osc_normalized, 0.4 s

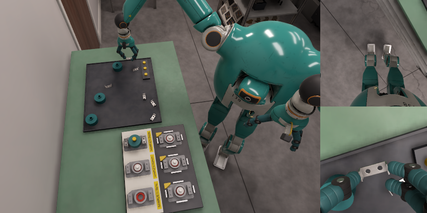R 108 -664 61, -1 1 -100, -39 92 1, 30, tips 0 -24 146, 12 25 147, -12 22 146. L 363 85 307, 0 0 -100, 0 -100 0, 126, tips 0 75 145, 12 -74 147, -12 -74 147. Base. Camera 779 -90 916, -47 -26 -85, -49 87 1

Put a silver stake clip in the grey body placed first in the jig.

[0.239, 0.289, 0.135, -0.001, -0.001, 0.301, 0.58, 0.000, 0.000, 0.000, 0.000, 0.000, 0.000, 0.000, 0.000, 0.000, 0.000, 0.000, 0.000, 0.000, 0.000, 0.000, -1.00, 0.000, 0.000, 0.000, 0.000, 0.000, 0.000, 0.000, 0.000, 0.000, 0.000, 0.000, 0.000]
